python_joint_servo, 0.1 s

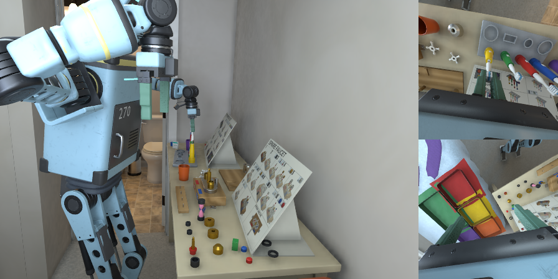R joints 122 77 -84 110 -74 115 -143, 337 -428 1232, 0 0 -100, 0 100 0, 110. L joints 96 112 -97 129 83 -78 30, 228 516 1008, 9 2 -100, -22 97 0, 11. Torso joints 515. Base. Camera 549 -1049 1317, -14 97 -22, 99 15 4
right.servo_j([2.125, 1.345, -1.466, 1.919, -1.289, 2.010, -2.499])
right.gripper.move(0.110)
left.servo_j([1.680, 1.950, -1.694, 2.243, 1.440, -1.369, 0.530])
left.gripper.move(0.011)
torso.move(0.515)
base.move(0.000, 0.000, 0.000)

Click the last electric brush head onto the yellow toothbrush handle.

left.servo_j([1.674, 1.948, -1.703, 2.241, 1.432, -1.356, 0.531])
left.gripper.move(0.000)
